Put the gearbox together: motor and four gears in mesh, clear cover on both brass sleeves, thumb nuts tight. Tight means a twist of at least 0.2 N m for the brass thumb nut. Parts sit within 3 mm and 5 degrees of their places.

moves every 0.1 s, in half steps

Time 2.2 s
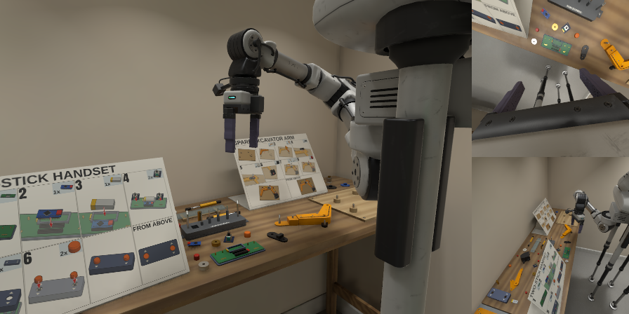C509 R500518410494600498549504587110e576486456

hold
B500498500
B501493500
B502486500
B503480500
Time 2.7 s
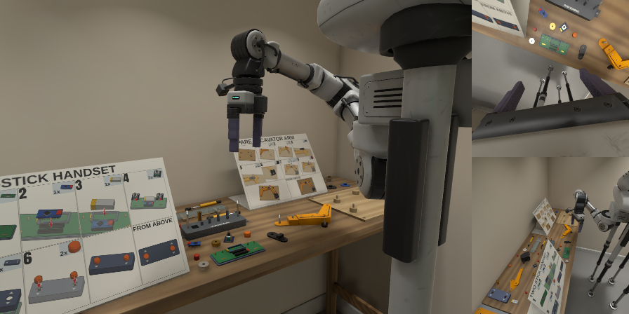C509 R503518412495600499548504587110e578486458

B504474500
B504468500
B505464500
B505461500
B506460500
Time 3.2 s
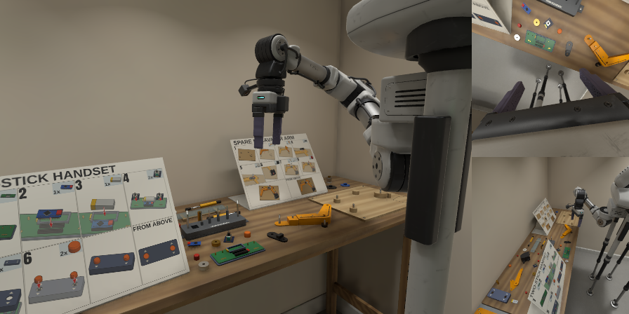C509 R518518423495600498549504587110e593486468

B506460500
B505460500
B505462500
B505465500
B504469500
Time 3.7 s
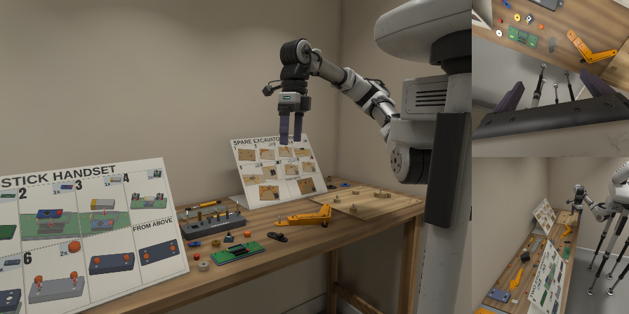C509 R534518434494600498548504587110e610486481

B503474500
B503481500
B502487500
B501494500
hold
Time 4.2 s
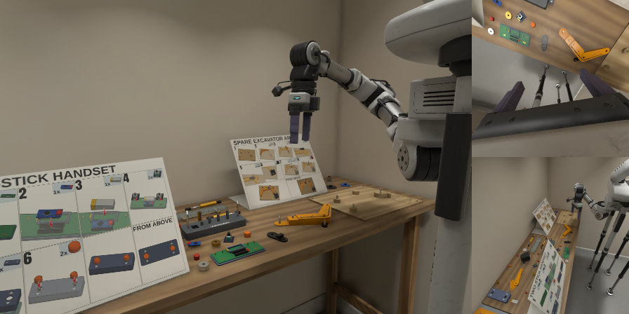C509 R541518440494600498548504587110e617486486

hold
hold
hold
R509506516502504501460
R519512536503508504460
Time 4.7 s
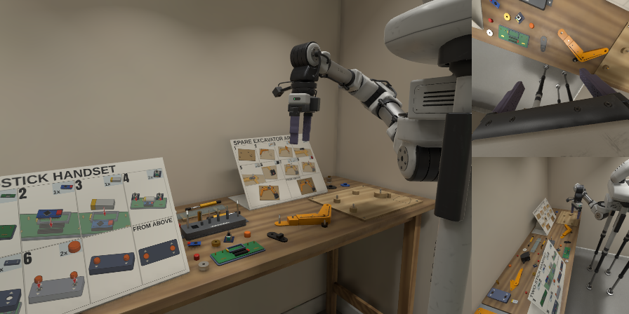C509 R542519442494600499550504586110e619487486

R533520561502514505460
R542528582503518506500
R551534598506522506460e601544489
R556536607508524507460e616528470
R560536612510524507468e610532464
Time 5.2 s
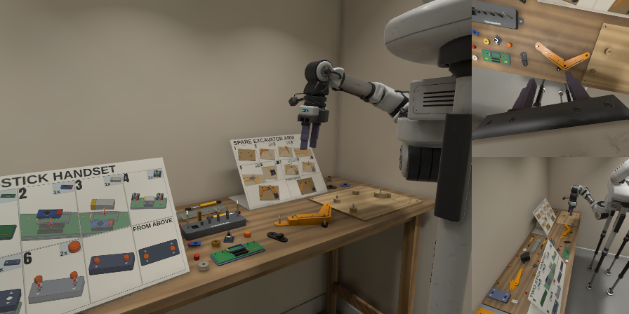C509 R555527466488599505565504576051e642497484

R560536612510524507500e605518452
R560536612510524507500e593518450
R562536613510526507500
R562536613511526506500
R561538615511526506500
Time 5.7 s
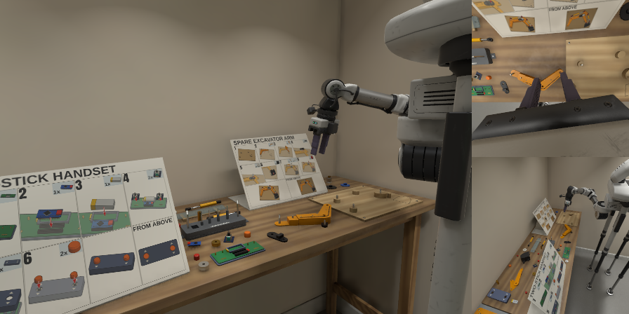C509 R572537496484597517581503559040e665505473

R559536614511524506500
R562536613511524506500
R562536613512526504500
R561538615512526504500
R561536615512526502500
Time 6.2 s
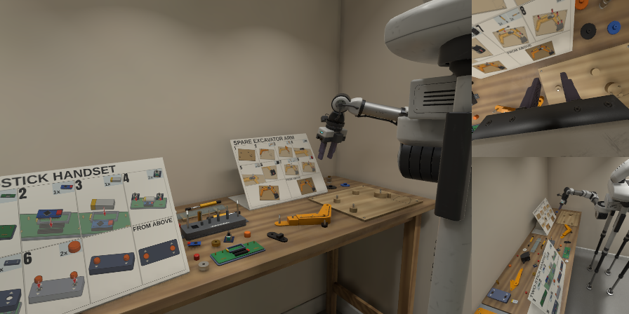C509 R589547526485595529592502539040e673514467

R561536615512526502500
R561536615512524502500
R563536614512524502500
R562536613511524501500
R560536612511522501500
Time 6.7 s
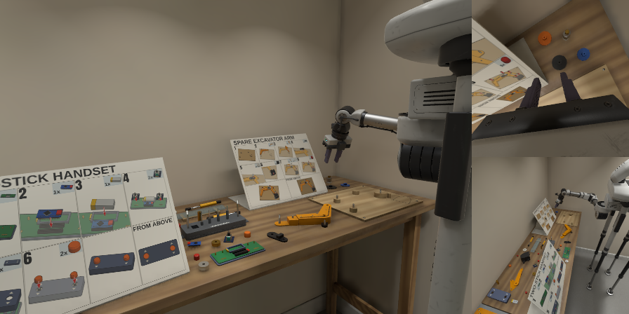C509 R606557557492591540598501518040e673520468

R557540608511520501500
R553542599509520500500
R541538579510520499500
R528534558510518499500
R515528535509514500500
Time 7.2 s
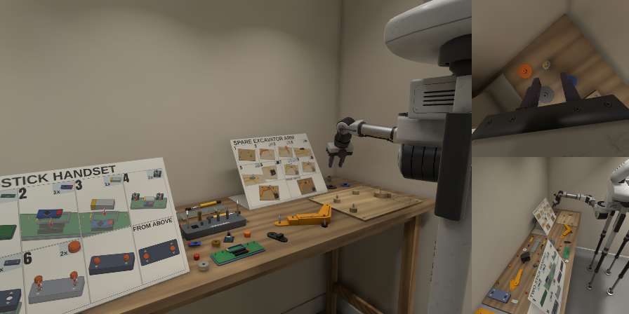C509 R618568577499588548600500501040e668525474

R506520519506512501500
R501512507
R499508502503502499500
hold
hold
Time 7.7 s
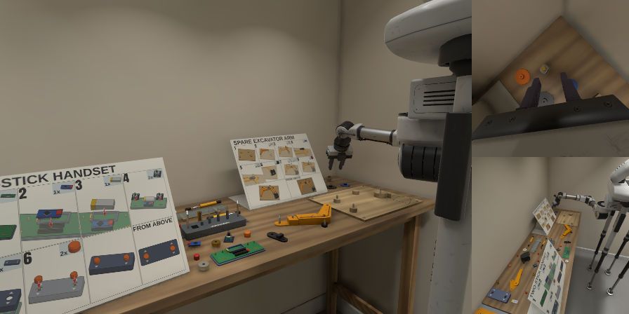C509 R619570579501587550600500497040e667527474

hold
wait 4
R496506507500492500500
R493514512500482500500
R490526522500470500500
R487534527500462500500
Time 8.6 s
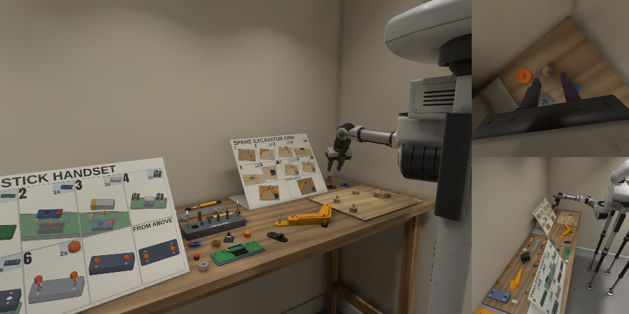C509 R617573582495587550600500510040e666530475

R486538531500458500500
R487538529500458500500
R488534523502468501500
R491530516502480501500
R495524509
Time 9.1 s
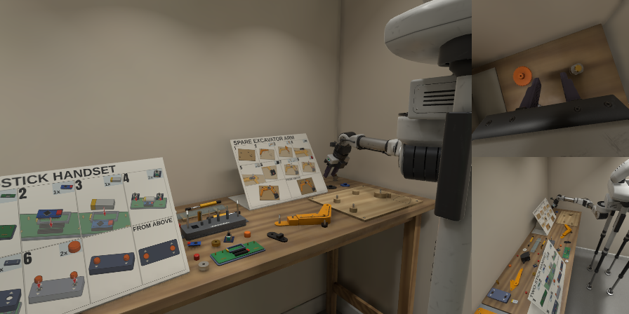C509 R614583588480587546592500540040e661536478

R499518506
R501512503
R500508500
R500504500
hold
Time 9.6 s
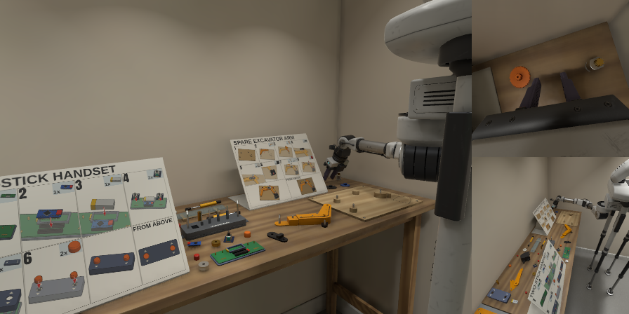C509 R614586589479586546591500541040e660538478

hold
hold
R500482500500502500500
R502464501502504501500
R513454505502506501500
R529458509504510502500
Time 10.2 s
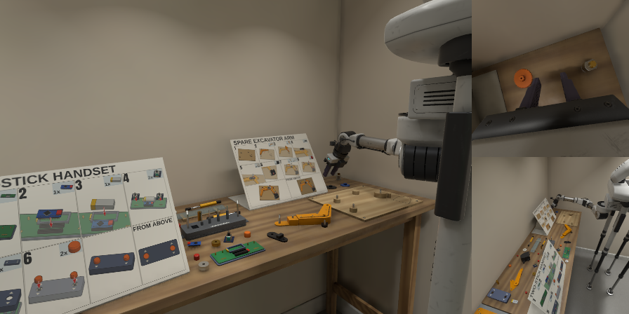C509 R615580589480586547592500538040e661535478

R551474519504510502500
R567490523504510500500
R565498524504508500500
R553500520504508502500
R537502511
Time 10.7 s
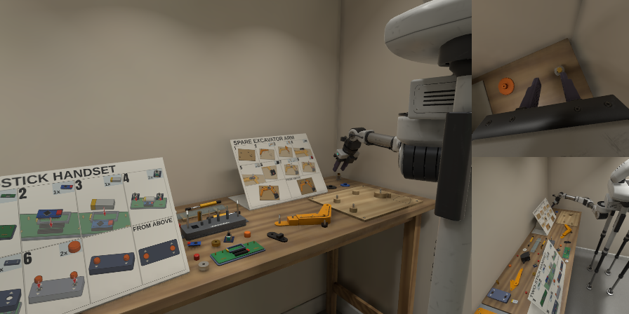C509 R630576595483584552595500530040e663533477

R524502506500504500500
R513500505
R507498504
R504500502
hold
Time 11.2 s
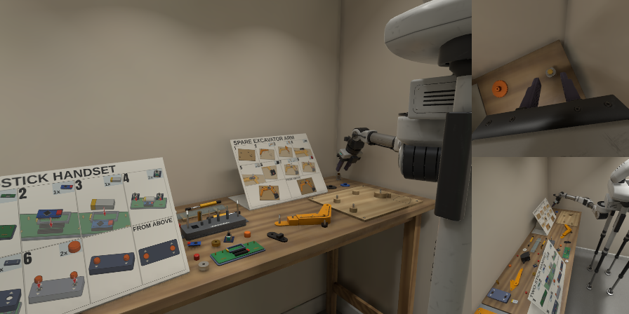C509 R634576596484584552596500529040e663533477

hold
hold
hold
R496510512
R492524523
R489532528
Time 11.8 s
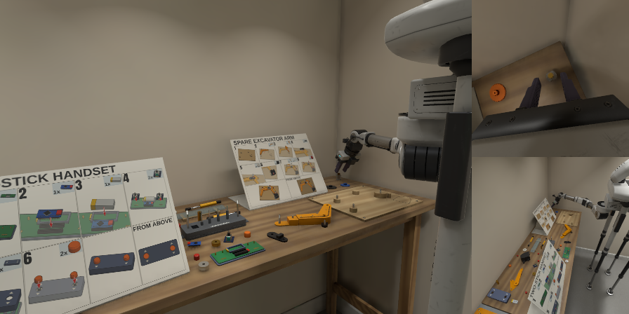C509 R633580599484584552596500529040e660534479

R493532526502502501500
R496526516
R498520508
R501514503
R500508500
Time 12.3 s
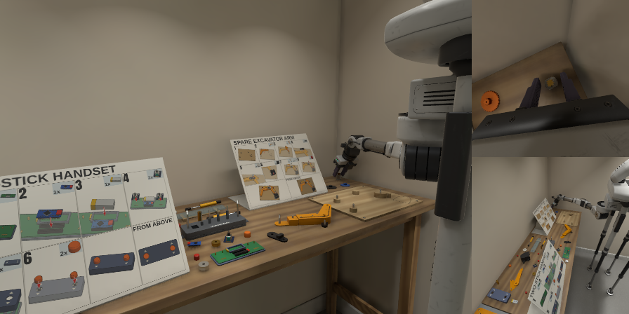C509 R632585602484584552596501528040e655537482

R500504500
hold
hold
hold
R500496500
R500494500
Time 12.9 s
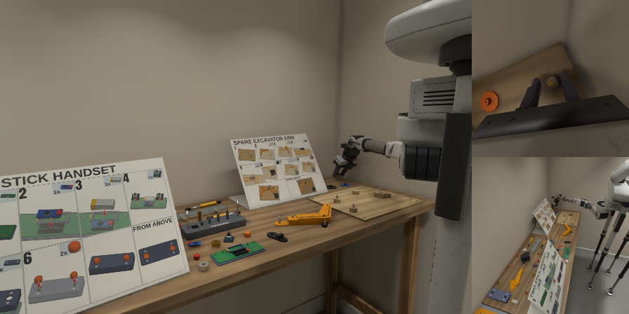C509 R632586602484584552596500528040e655537482

R500494500
hold
R500498500
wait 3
R500500500500500500460
hold
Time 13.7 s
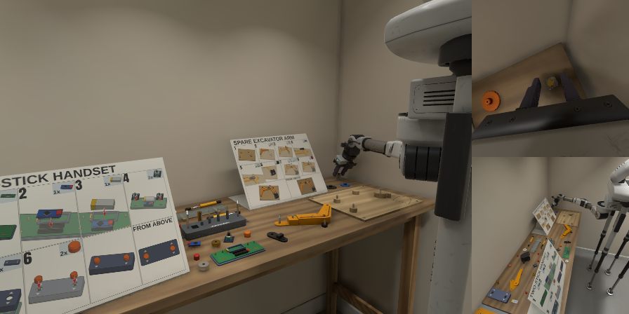C509 R632585602484584553596500528040e655536482

hold
hold
hold
hold
R500490500
R500470500
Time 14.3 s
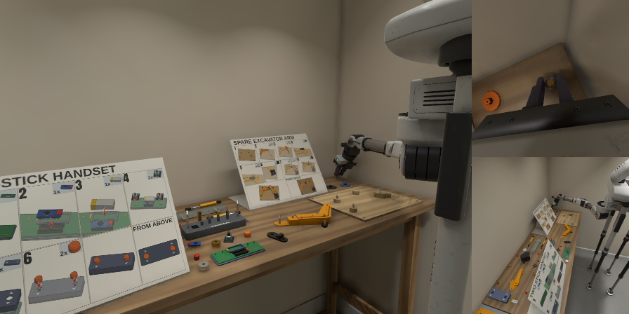C509 R632584602484584552596500528024e655536482

R497444496
R492418489
R479404471e525462487
R463404446
R446424423498500499500
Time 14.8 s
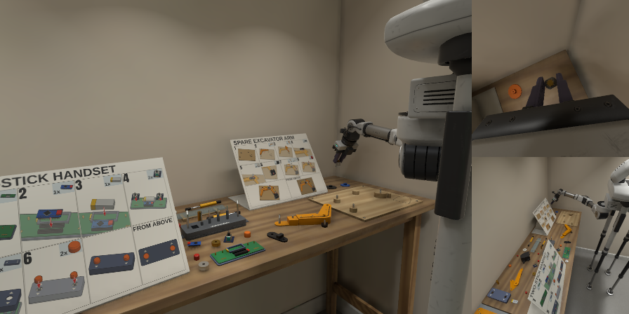C509 R627563596485583553596500528024e661527479

R432452407
R426480397
R424498393
R423506390
R423506390
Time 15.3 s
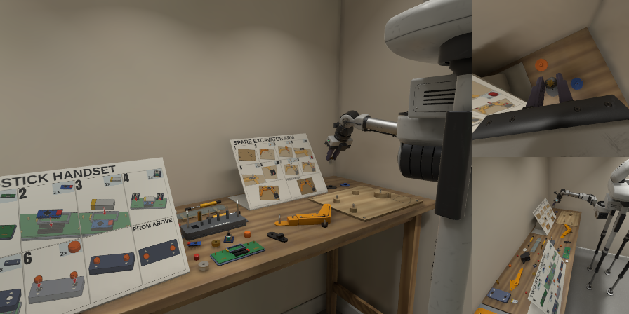C509 R608557569485583553596500528024e673524469

R428506397
R434508407
R446506428
R461504450
R478502470
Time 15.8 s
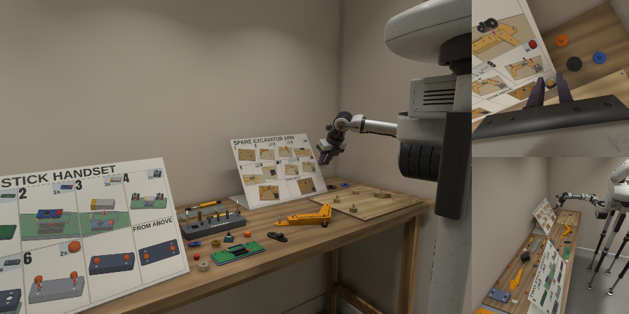C509 R593558547485584553596500528024e675522466

hold
hold
hold
R483500489500494500500
R463500476501488498500
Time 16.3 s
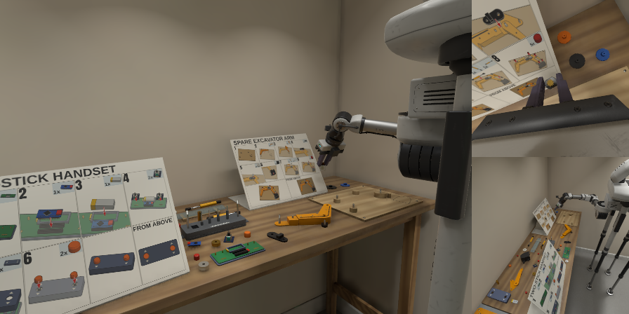C509 R590558545484584552596501529024e675522466

R440500460501482498500
R422498446500478500500
R405498435499472502500
R396498428500468500500
R391498425500468500500
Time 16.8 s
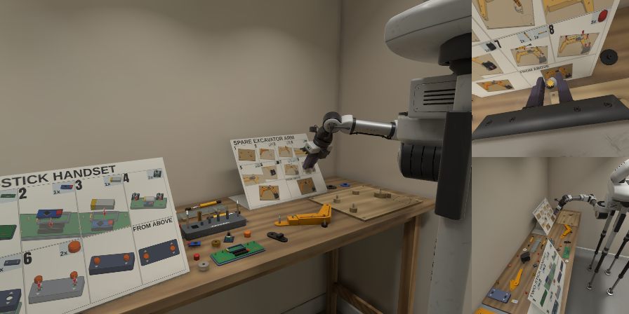C509 R568557530473584548587500550024e669522472

R389498424500468500500
R392498423499466502500
R392498423499466502500
R392496423500466500500
R392496423500468500500
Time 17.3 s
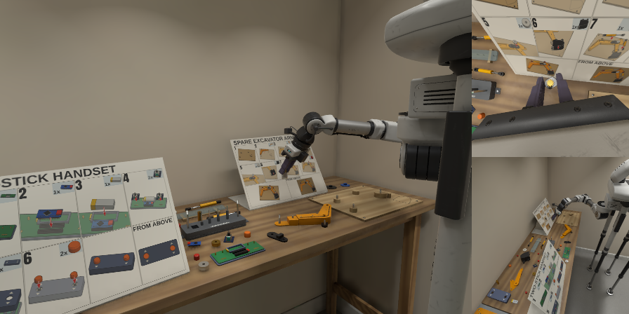C509 R539557509460584537567500574024e652520484

R392498423500468500500
R392498423499466502500
R393496424499466502500
R394498422500468500500
R392498421500468500500
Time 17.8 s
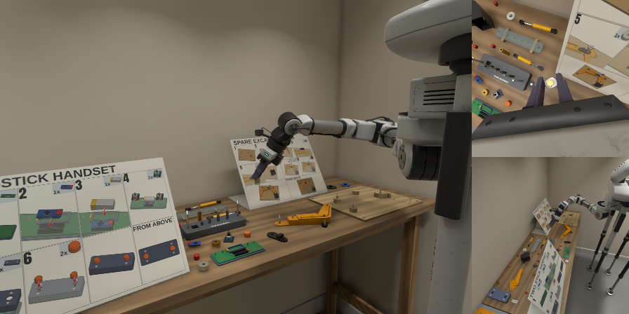C509 R510556489451584523542500591024e627518494

R392496421499468502500
R394496422499466502500
R394496422500468500500
R394496422500470500500
R395498425499472502500
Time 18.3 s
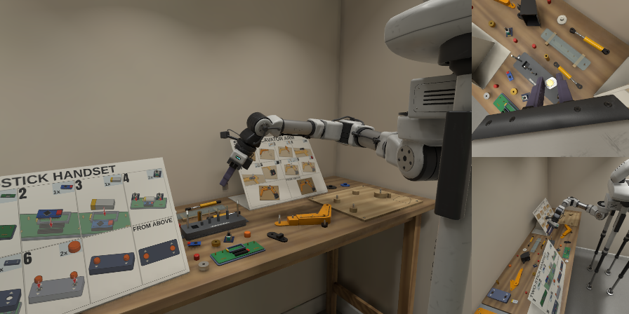C509 R481555468447584507514500599024e596517495

R400502428499474502500e398512479
R409508433501474503500e407514475
R429514446501474503500e430518478
R450518462500476500500
R472518480500482500500
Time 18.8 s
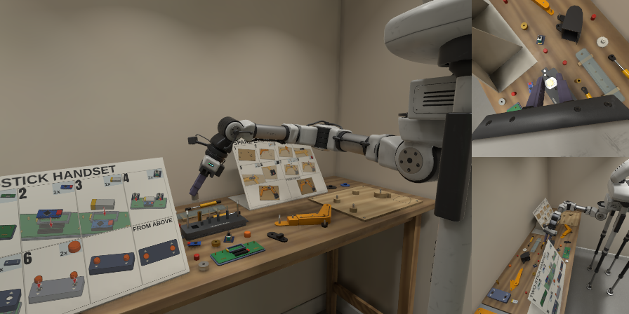C509 R460558453446584495491500600024e574520489

R489514492499488502500
R498510499499494502500
R502506501500496500500
hold
R500500500
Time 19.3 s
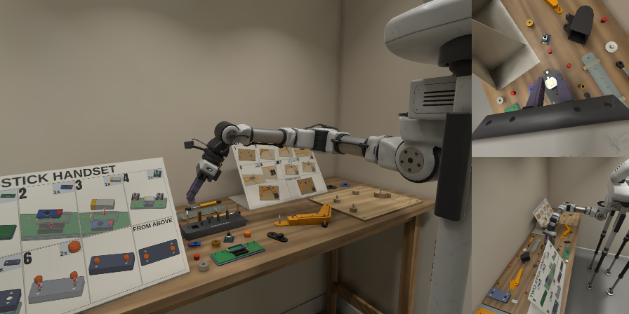C509 R458561451446584490483500598024e573523489

hold
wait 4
R505514498
R510528499
R507544499
R504554500
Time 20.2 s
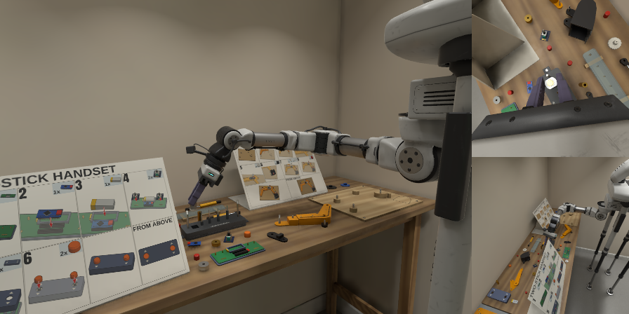C509 R459566450446584490483500598024e574525489

R503550499
R500540500
R500528500
R500518500
R500510500
